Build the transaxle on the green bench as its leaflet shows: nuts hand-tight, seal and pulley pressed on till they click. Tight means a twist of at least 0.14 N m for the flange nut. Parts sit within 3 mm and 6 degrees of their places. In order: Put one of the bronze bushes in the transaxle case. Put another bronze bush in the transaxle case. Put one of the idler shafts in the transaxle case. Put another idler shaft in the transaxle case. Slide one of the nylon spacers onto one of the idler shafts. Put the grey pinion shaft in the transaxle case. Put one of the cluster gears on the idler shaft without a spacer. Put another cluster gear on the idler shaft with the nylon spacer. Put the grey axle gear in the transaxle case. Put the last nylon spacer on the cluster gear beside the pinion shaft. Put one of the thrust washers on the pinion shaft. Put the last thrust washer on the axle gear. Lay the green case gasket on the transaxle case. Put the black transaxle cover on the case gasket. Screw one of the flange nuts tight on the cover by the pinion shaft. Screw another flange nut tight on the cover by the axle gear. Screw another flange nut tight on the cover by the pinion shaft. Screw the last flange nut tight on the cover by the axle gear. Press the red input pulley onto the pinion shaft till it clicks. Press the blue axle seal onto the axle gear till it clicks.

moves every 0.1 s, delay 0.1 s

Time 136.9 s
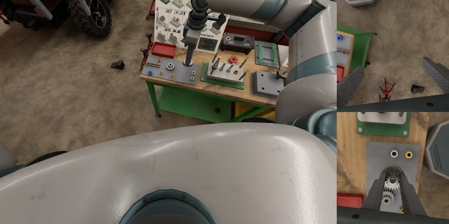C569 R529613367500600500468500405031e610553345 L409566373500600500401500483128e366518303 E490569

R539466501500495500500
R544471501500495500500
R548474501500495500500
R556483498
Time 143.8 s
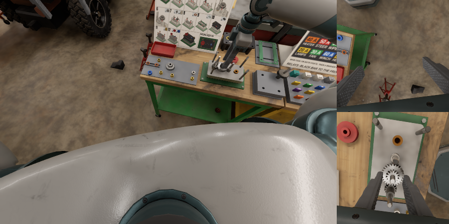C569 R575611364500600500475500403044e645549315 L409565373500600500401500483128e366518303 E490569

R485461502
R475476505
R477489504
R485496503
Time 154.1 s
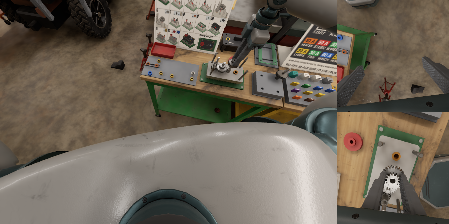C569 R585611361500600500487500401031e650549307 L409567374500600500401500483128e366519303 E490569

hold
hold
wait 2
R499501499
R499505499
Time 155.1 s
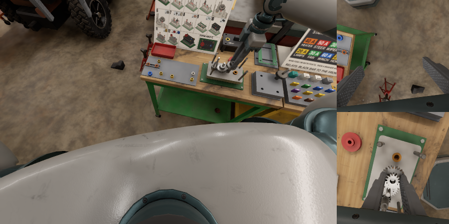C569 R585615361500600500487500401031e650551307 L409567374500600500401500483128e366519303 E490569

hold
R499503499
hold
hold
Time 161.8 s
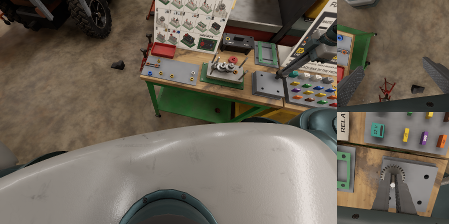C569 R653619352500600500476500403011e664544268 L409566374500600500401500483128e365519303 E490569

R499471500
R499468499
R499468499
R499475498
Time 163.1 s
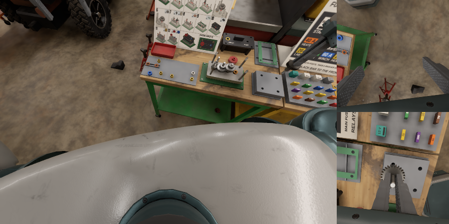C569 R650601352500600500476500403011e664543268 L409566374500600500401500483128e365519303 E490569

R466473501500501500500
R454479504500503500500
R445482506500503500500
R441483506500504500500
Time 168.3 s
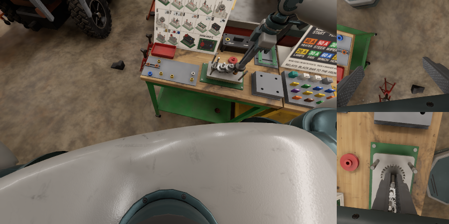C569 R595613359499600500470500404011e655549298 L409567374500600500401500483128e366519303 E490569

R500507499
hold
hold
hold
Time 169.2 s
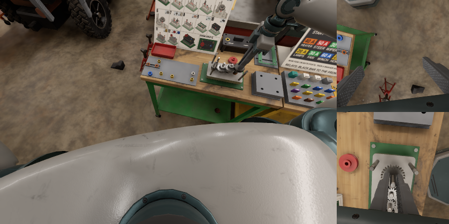C569 R595615359499600500470500404031e655550298 L409567374500600500401500483128e366519303 E490569

R499499498
R499495498
R499481499
R499465500
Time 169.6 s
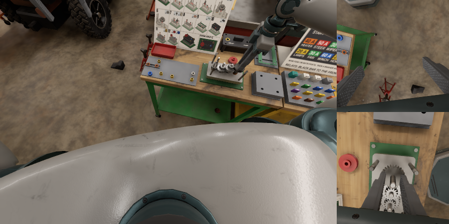C569 R595615359499600500470500404031e655550298 L409567374500600500401500483128e366519303 E490569

R495458501500497500500e496488510
R491463501500494499500
R491476501500494499500
hold
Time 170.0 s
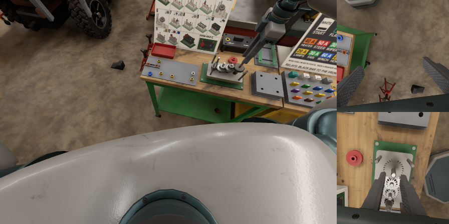C569 R593603360500600500474500403031e654547300 L409567374500600500401500483128e366519303 E490569

hold
hold
hold
R480499501500500500503
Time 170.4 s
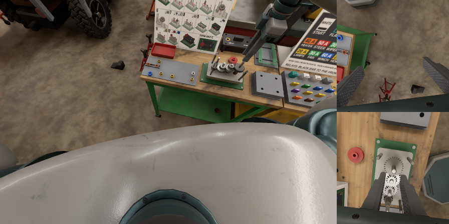C569 R592602360500600500476500403031e653546301 L409567374500600500401500483128e366519303 E490569

R460499504
R444499505500500500494
R439499505
R439499504
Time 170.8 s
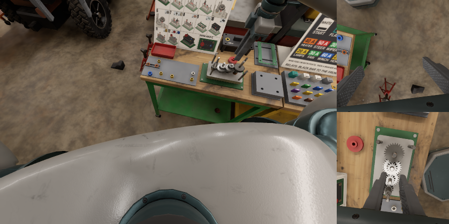C569 R581602362500600500476500403029e649547309 L409567374500600500401500483128e366519303 E490569

R440499504
R441499505e461501544
R442501506
R446511505
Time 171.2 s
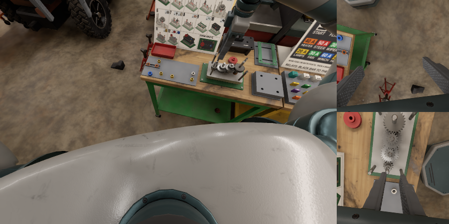C569 R559602364500600500476500403029e634548327 L409567373500600500401500483128e366519303 E490569

R451523502
R455533500
R459539499
R468544499
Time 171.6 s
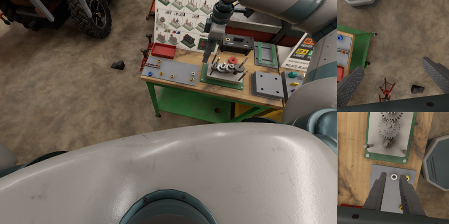C569 R544611365500600500476500403029e623553336 L409567373500600500401500483128e366519303 E490569

R478548499e482524510
R489542499
R495532499
R498522499
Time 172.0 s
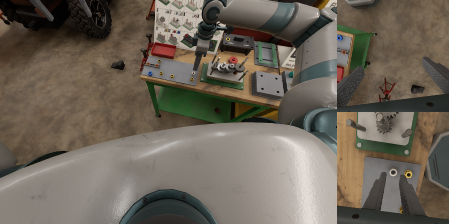C569 R538623365500600500476500403029e619558339 L409567373500600500401500483128e366519302 E490569

R500518499
R500512499
hold
hold
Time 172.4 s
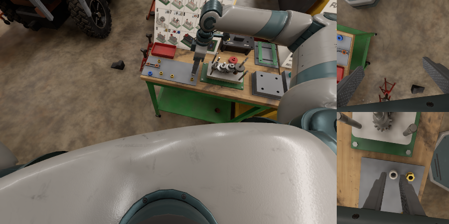C569 R538629365500600500476500403029e619561338 L409567373500600500401500483128e366519302 E490569

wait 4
R501499500
hold
hold
hold
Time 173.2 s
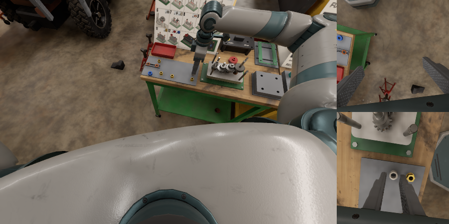C569 R538630365500600500476500403029e619562338 L409567373500600500401500483128e366519302 E490569

R500506498
R500513498
R500520498
R500520499
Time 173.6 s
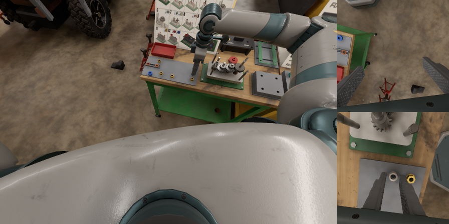C569 R538632365500600500476500403029e619563338 L409567373500600500401500483128e366519303 E490569

R500514499
hold
hold
R500500498
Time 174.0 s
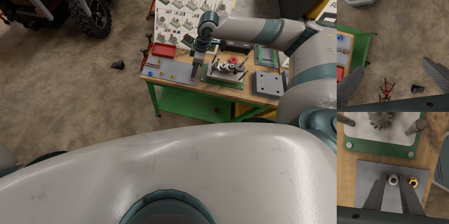C569 R538637365500600500476500403029e619565337 L409567373500600500401500483128e366519302 E490569

hold
hold
hold
R500499499500500500471
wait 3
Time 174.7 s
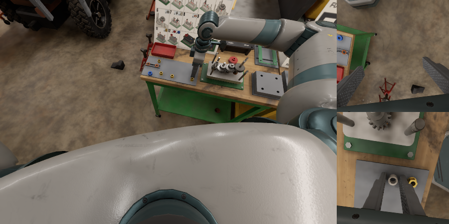C569 R538637364500600500476500403029e619566337 L409567373500600500401500483128e366519303 E490569

hold
hold
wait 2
R500477500
R500457500
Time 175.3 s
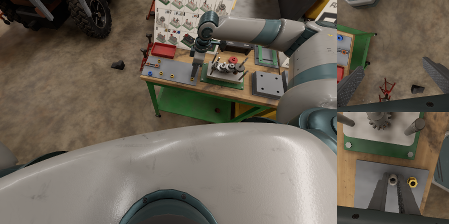C569 R538637364500600500476500403019e619565337 L409567373500600500401500483128e366519303 E490569

R503444502
R507447501e504472502
R509451502
R511454503
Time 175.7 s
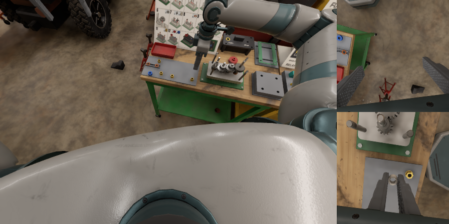C569 R539621365500600500476500403019e620559338 L409567373500600500401500483128e366519303 E490569

R517459503
R525465502
R532468502
R537471501
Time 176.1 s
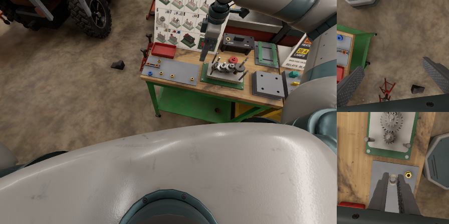C569 R547606366500600500476500403019e625550335 L409567373500600500401500483128e366519302 E490569

R543479499
R549488497
R553496495
R553500495e534497465
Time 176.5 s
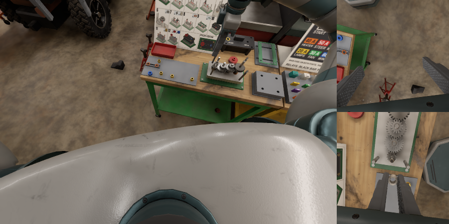C569 R559601366500600500476500403019e633548329 L409567373500600500401500483128e366519303 E490569

R546506494
R537511493
R523516494
R512517497
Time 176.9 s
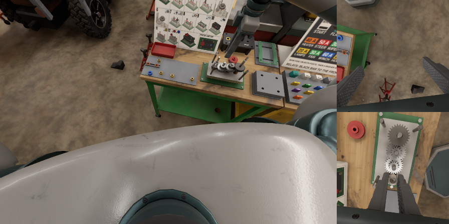C569 R574603365500600500476500403019e643547318 L409566373500600500401500483128e366518303 E490569

R503518499
R501517499
R500512498
R500506498
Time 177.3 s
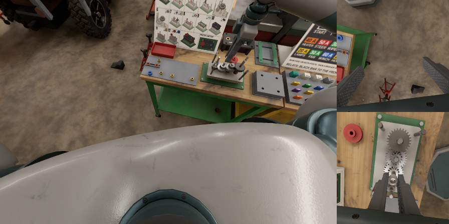C569 R576609364500600500476500403019e645549315 L409566374500600500401500483128e366518303 E490569

hold
hold
hold
R499502499
R499504499
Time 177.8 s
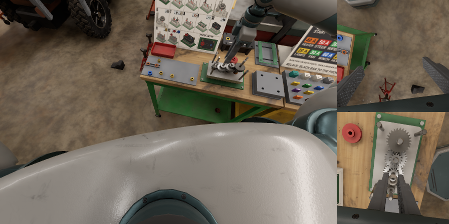C569 R576610364500600500476500403019e645550315 L409566374500600500401500483128e366518303 E490569

R499504499
R499502499
hold
hold
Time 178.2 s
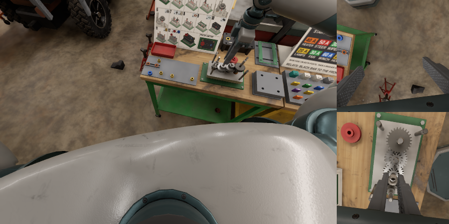C569 R576612364500600500476500403019e645550315 L409566374500600500401500483128e366518303 E490569

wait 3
R499501498
R500503498
hold
R500502499
hold
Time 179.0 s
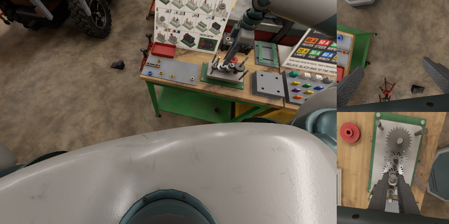C569 R576613364500600500476500403019e645551315 L409566374500600500401500483128e366518303 E490569

hold
hold
R499501499
R499503499
R499506499
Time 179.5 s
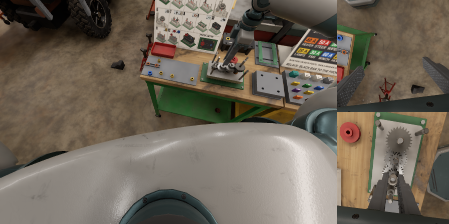C569 R575613364500600500476500403019e645551315 L409566374500600500401500483128e366518303 E490569

R500508499
R500508499
R500507499
R500504499
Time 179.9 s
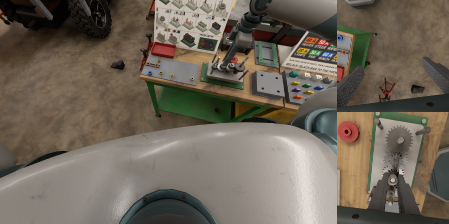C569 R575616364500600500476500403019e645552315 L409566374500600500401500483128e366518303 E490569

hold
hold
hold
R499502499
R499504499
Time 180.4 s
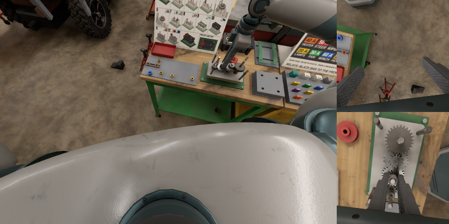C569 R575617364500600500476500403019e645552315 L409566374500600500401500483128e366518303 E490569

R499505499
hold
hold
hold
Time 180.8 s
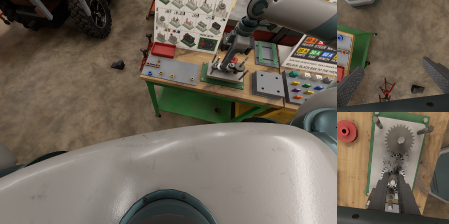C569 R575618364500600500476500403019e645553315 L409566374500600500401500483128e366518303 E490569

R499499499500500500515
R499498499
hold
R500494499
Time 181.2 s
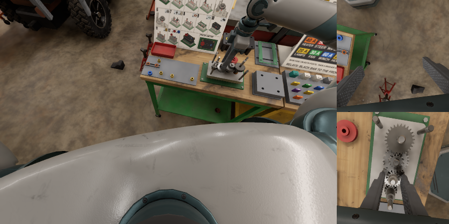C569 R575618364500600500476500403034e645553315 L409566374500600500401500483128e366518303 E490569

R500478499
R500459499
R498450500
R493454500500500500505e493482510
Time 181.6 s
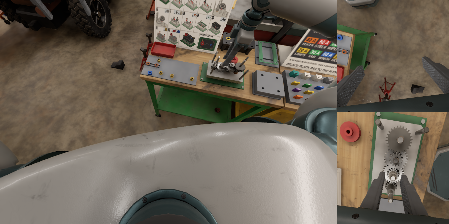C569 R575611364500600500476500403034e645551315 L409566373500600500401500483128e366518303 E490569

R478469503
R462483505500500500497
R448494506
R445498506
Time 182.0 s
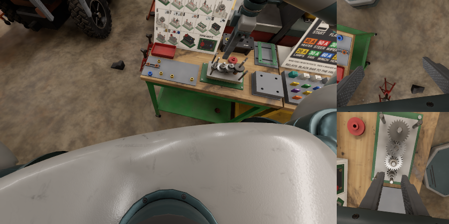C569 R568602366499600500476500403036e641547320 L409567374500600500401500483128e366519303 E490569

R459498504
R477498501
hold
hold
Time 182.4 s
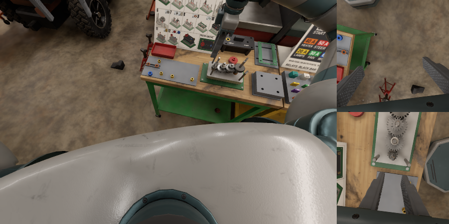C569 R556602367500600500476500403036e632548330 L409567373500600500401500483128e366519302 E490569

hold
R500500499
hold
hold
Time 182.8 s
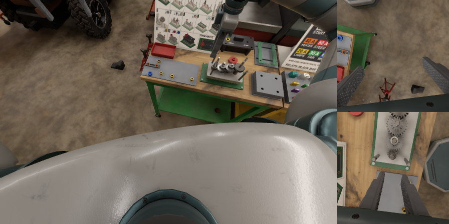C569 R555602367500600500476500403036e631548330 L409567373500600500401500483128e366519303 E490569

R500500499
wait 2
R481503501
R463506504
R446510507
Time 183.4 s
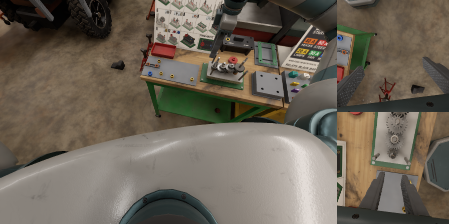C569 R553603367499600500476500403036e630548331 L409567373500600500401500483128e366519303 E490569

R440511509e449505536
R439512508
R440512508
R441512507
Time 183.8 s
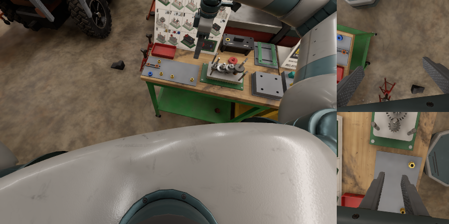C569 R534607370500600500476500403036e616551341 L409568373500600500401500483128e366519302 E490569

R441512508
R441512508
R441513508
R441512509e443505518
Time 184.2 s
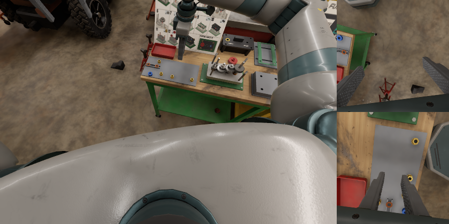C569 R515611373500600499476499403036e599553350 L409568373500600500401500483128e366519302 E490569

R443512509
R448516510
R454521509
R458525509
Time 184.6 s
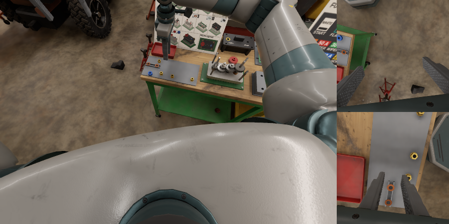C569 R495616377500600499476499403036e577555356 L409567373500600500401500483128e366519302 E490569

R462525508
R472524505
R483522502
R492520501
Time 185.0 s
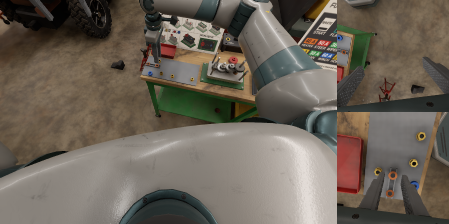C569 R485624379500600499476499403036e568559357 L409567373500600500401500483128e366519302 E490569

R497519500
R499514500
hold
hold
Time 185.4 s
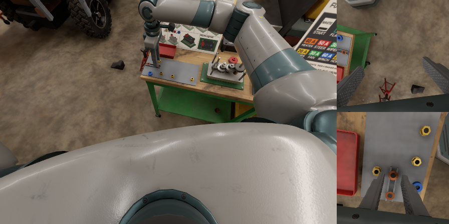C569 R484630380500600500476500403036e566563356 L409567373500600500401500483128e366519302 E490569

hold
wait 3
R502498499
hold
hold
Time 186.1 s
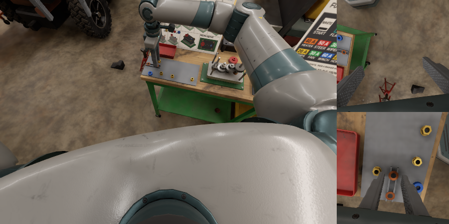C569 R484630380500600500476500403036e566563356 L409567373500600500401500483128e366519302 E490569

hold
hold
R501505499500500500495
R500510498
R500513498
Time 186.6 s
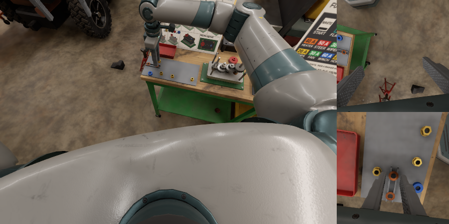C569 R484631380500600500476500403031e566564356 L409567373500600500401500483128e366519302 E490569

R501511498
R501509499
R501507499
hold
